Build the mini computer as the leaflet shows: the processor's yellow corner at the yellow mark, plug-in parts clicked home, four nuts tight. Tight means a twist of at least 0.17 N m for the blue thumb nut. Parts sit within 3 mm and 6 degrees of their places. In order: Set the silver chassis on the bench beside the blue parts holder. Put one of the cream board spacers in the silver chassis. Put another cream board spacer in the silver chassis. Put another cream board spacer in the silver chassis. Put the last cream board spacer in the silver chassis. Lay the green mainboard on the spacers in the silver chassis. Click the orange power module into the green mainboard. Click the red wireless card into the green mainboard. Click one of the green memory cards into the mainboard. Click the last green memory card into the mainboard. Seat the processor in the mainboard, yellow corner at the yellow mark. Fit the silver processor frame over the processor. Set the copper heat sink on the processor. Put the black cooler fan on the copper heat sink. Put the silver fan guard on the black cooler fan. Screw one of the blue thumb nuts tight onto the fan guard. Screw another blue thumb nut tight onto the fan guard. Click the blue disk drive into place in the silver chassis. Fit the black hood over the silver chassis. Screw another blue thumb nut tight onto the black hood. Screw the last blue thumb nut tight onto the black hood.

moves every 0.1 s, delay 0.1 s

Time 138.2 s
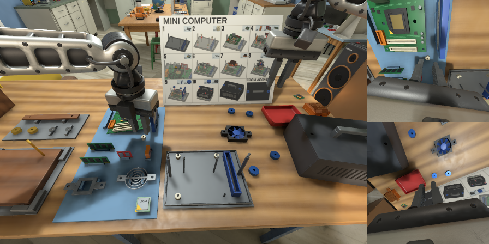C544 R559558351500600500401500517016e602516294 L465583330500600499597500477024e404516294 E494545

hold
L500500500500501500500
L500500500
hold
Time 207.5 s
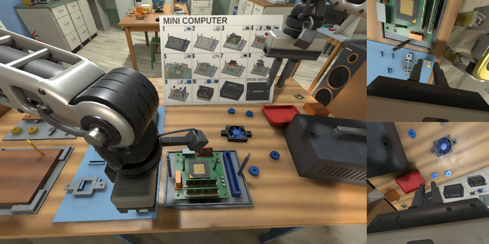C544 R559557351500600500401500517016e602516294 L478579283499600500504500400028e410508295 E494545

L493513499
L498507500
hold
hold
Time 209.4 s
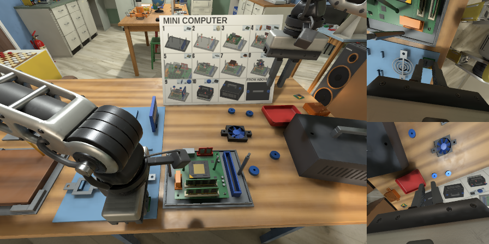C544 R559557351500600500401500517016e602515294 L474589283500600500504500400023e406514295 E494545

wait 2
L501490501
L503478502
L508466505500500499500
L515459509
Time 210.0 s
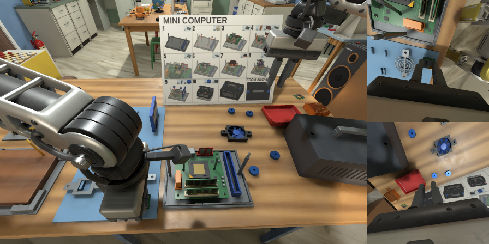C544 R559557351500600500401500517016e602515294 L475584283500600500504500400023e406511294 E494545

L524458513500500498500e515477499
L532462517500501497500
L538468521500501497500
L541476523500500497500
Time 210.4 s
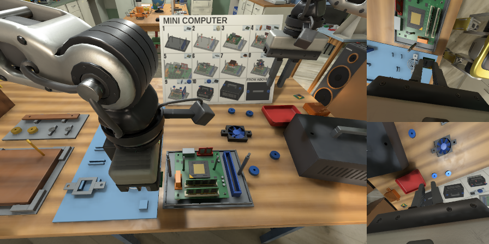C544 R559557351500600500401500517016e602515294 L484567288502600500503500400023e411502294 E494545

L541495524500500497500
L538515524500500496500
L527533519
L516542511501500498500
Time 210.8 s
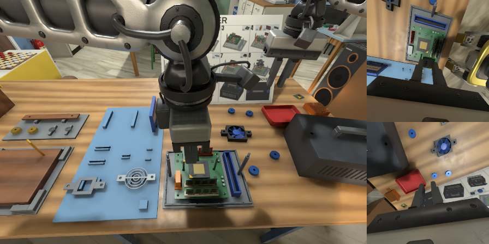C544 R559557351500600500401500517016e602515294 L501564298507600499503499400023e425503299 E494545

L507541505e509518507
L503535502e506514505
L501525500
L500516499
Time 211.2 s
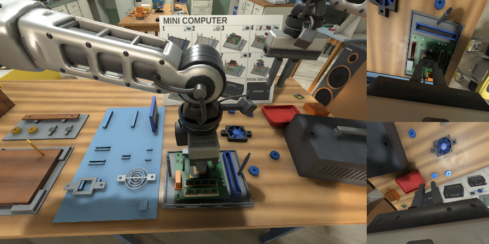C544 R559558351500600500401500517016e602515294 L506580302508600500503500400023e431511302 E494545

hold
L500502500
hold
hold
hold
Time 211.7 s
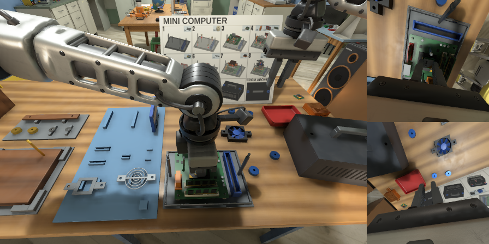C544 R559558351500600500401500517016e602516294 L506585301508600500503500400023e431513303 E494545

L500503501
L500506501
L499506501
L499505501
L499505502
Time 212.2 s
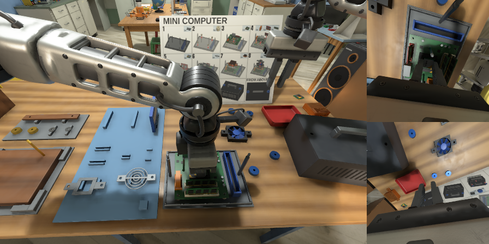C544 R559558351500600500401500517016e602516294 L506586302508600500503500400023e431514303 E494545

L499504503
L499504504
L499504505
L498505503
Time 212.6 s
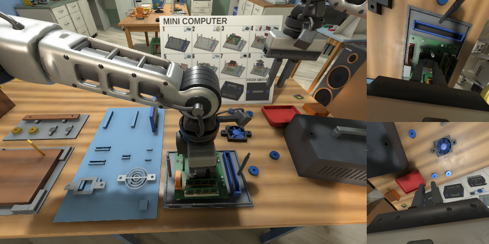C544 R559558351500600500401500517016e602516294 L506586302509600500503499400023e431514303 E494545

L497505501
L495504500
L494503500500499501514
L495503500500499501506
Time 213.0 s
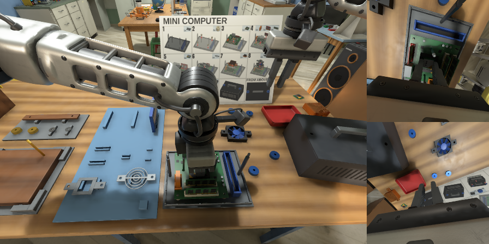C544 R559558351500600500401500517016e602516294 L505586302509600500503500400023e430515303 E494545

hold
hold
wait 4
L499501500
L499492500
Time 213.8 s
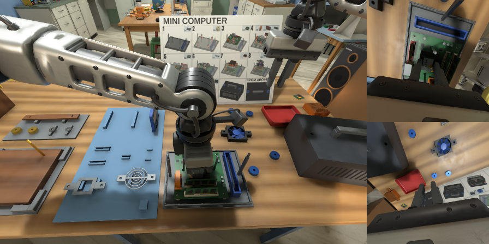C544 R559558351500600500401500517016e602516294 L504587302509600500504500400029e430514303 E494545

L500481500
L500468500
L496461500
L485459499
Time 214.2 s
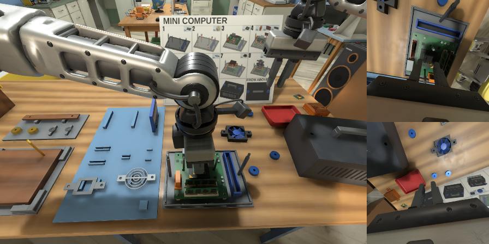C544 R559558351500600500401500517016e602516294 L504579302508600501504500400029e429511302 E494545

L473462496499500501521
L460475494499500502500
L452489494500500502500e457495482
L449501493500500502500e455499479
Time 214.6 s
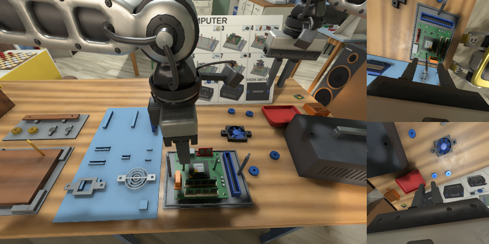C544 R559558351500600500401500517016e602516294 L494564301507600500504500400050e418504297 E494545

L449508492500500503500e456507479
L449514493499500503500e457512477
L449518494499500502500
L449519494500500502500
